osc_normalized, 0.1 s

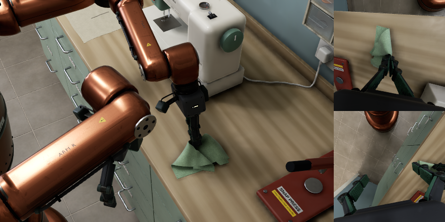R 588 -38 1062, 0 0 -100, 0 100 0, 138. L 699 222 905, 20 -13 -97, -57 79 -22, 2. Camera 832 -506 1861, -19 63 -75, 96 27 -1

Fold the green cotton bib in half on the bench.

[0.000, 0.000, 0.000, 0.000, 0.000, 0.000, -1.00, -0.002, 0.004, -0.005, -0.008, 0.011, 0.000, 1.00]
